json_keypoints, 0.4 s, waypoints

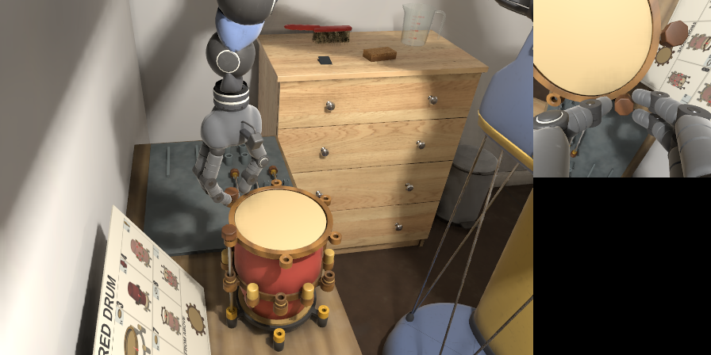R 797 3 273, 0 0 -100, 94 33 1, 27, tips 0 -25 176, 15 22 177, -15 26 178. Base. Camera 889 672 782, -19 -79 -58, -98 21 3
{"arm": {"points": [796.4, 2.4, 393.3, 774.9, -4.7, 273.2, 819.0, 10.6, 273.5], "thumb": [0.0, -25.1, 176.1], "index": [15.2, 22.5, 177.0], "middle": [-15.2, 25.8, 178.5]}, "base": [0.0, 0.0, 0.000]}

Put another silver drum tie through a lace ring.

{"arm": {"points": [802.2, -4.8, 411.2, 780.1, -14.5, 290.9, 826.8, 5.0, 291.4], "thumb": [0.0, -26.7, 176.1], "index": [15.2, 25.5, 178.0], "middle": [-15.2, 26.2, 178.4]}}
